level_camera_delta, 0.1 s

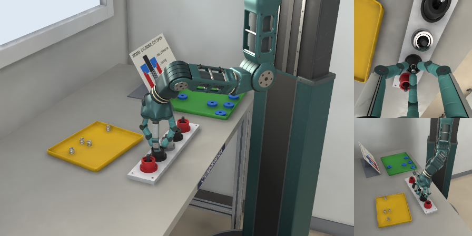R -52 696 1225, 0 100 0, 82 0 -57, 24, tips 0 -20 153, 18 10 153, -18 10 152. Base. Camera 1576, 0 45 90, 100 -1 0

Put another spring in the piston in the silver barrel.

R499489500t500500500i501500500m500500500 B500500500
